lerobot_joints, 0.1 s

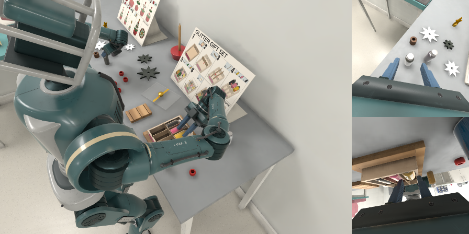R joints 72 9 -95 59 -63 105 -127, 376 -41 57, -76 0 -65, 0 -100 0, 35. L joints 99 89 -124 107 -131 97 -45, 286 604 96, -25 66 -71, 94 34 0, 56. Torso joints 400. Base. Camera 55 -528 868, 32 54 -78, 86 -51 0
{"right_j1.pos": 72.1, "right_j2.pos": 9.0, "right_j3.pos": -95.2, "right_j4.pos": 59.5, "right_j5.pos": -63.0, "right_j6.pos": 105.4, "right_j7.pos": -127.5, "right_grip.pos": 32, "left_j1.pos": 99.1, "left_j2.pos": 89.1, "left_j3.pos": -124.2, "left_j4.pos": 107.1, "left_j5.pos": -130.9, "left_j6.pos": 97.4, "left_j7.pos": -45.3, "left_grip.pos": 51, "t1.pos": 400.3, "forward.pos": 0.0, "left.pos": 0.0, "turn_left.pos": 0.0}

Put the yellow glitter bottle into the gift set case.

{"right_j1.pos": 72.1, "right_j2.pos": 9.0, "right_j3.pos": -95.2, "right_j4.pos": 59.5, "right_j5.pos": -62.9, "right_j6.pos": 105.4, "right_j7.pos": -127.5, "right_grip.pos": 40, "left_j1.pos": 99.1, "left_j2.pos": 89.1, "left_j3.pos": -124.2, "left_j4.pos": 107.1, "left_j5.pos": -130.9, "left_j6.pos": 97.4, "left_j7.pos": -45.3, "left_grip.pos": 51, "t1.pos": 400.3, "forward.pos": -0.1, "left.pos": 0.2, "turn_left.pos": 0.0}
